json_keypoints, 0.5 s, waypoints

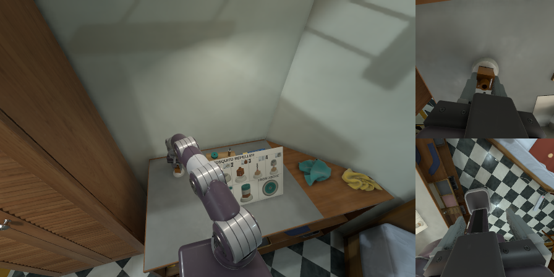R 311 -155 380, 0 0 -100, 0 -100 0, 94. L -102 707 61, -1 0 -100, 97 -26 0, 35. Base. Head 77 43. Camera -43 84 873, 16 71 -68, 98 -22 0
{"right": {"points": [311.3, -155.1, 500.5, 311.3, -98.2, 380.4, 311.3, -212.2, 380.5]}, "left": {"points": [-101.0, 707.1, 180.7, -75.2, 699.7, 60.6, -128.1, 714.1, 60.8]}, "base": [0.0, 0.0, 0.000], "head": [1.349, 0.749]}

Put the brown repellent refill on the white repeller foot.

{"right": {"points": [311.6, -155.4, 500.4, 311.5, -98.4, 380.4, 311.5, -212.4, 380.4]}, "left": {"points": [-101.8, 704.3, 170.1, -85.7, 699.5, 50.0, -119.4, 709.0, 50.2]}}
